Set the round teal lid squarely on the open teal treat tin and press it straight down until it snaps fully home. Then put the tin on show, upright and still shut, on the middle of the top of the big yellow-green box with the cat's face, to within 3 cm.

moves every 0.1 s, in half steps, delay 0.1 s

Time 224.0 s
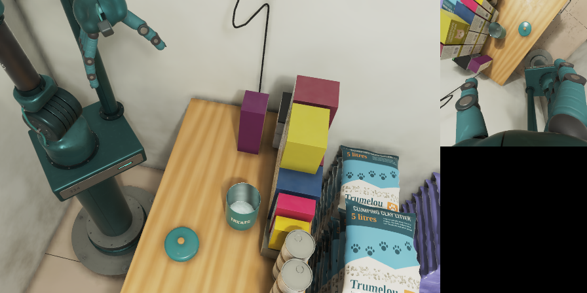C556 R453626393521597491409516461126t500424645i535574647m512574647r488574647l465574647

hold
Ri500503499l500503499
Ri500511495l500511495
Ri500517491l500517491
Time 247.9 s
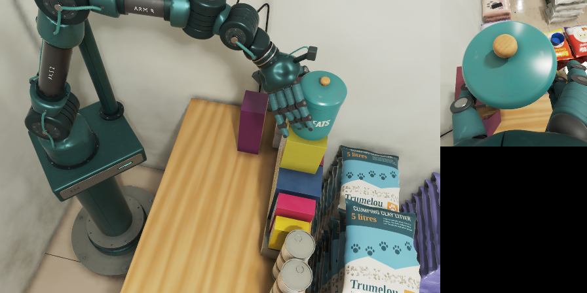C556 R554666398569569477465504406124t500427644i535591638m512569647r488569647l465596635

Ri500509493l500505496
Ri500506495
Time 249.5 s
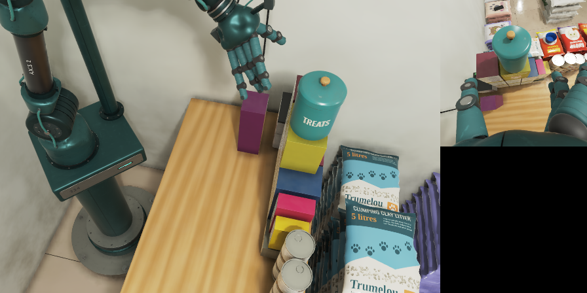C556 R529641407569569477465504406126t500424644i535602629m512574647r488574647l465601631

R497498500
hold
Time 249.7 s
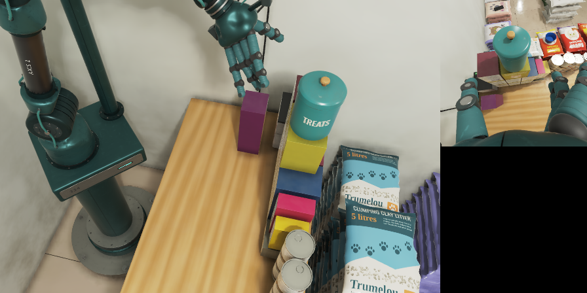C556 R528640407569569477465504406126t500424644i535602629m512574647r488574647l465601631

hold
hold
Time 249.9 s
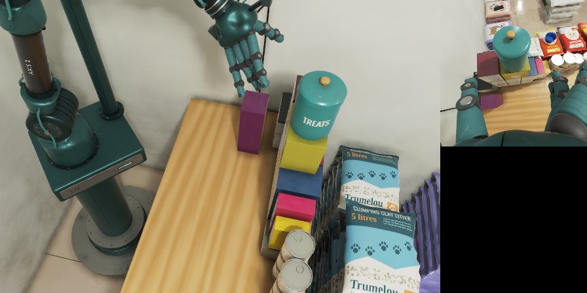C556 R528640407569569477465504406126t500424644i535602629m512574647r488574647l465601631

hold
hold
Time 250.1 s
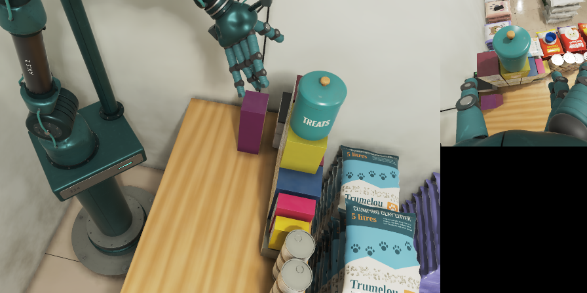C556 R528640407569569477465504406126t500424644i535602629m512574647r488574647l465601631

hold
hold
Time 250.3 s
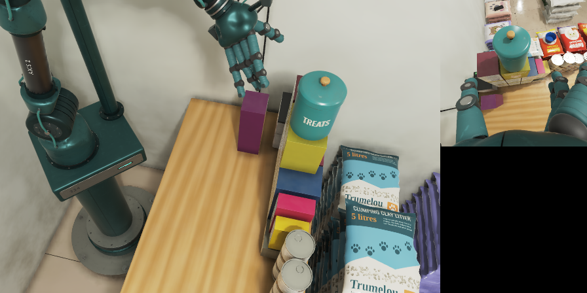C556 R528640407569569477465504406126t500424644i535602629m512574647r488574647l465601631

done
